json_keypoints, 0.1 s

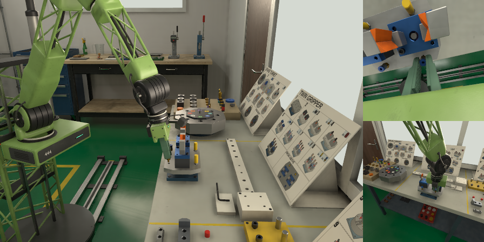R 798 -108 84, 20 7 -98, 34 -94 0, 12. Camera 1154 -875 535, -35 87 -35, 93 37 0
{"arm": {"points": [774.9, -116.2, 201.4, 793.0, -92.7, 83.9, 803.9, -123.0, 84.0]}}

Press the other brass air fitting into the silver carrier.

{"arm": {"points": [775.0, -116.2, 196.4, 793.7, -94.8, 79.0, 803.2, -121.0, 79.0]}}
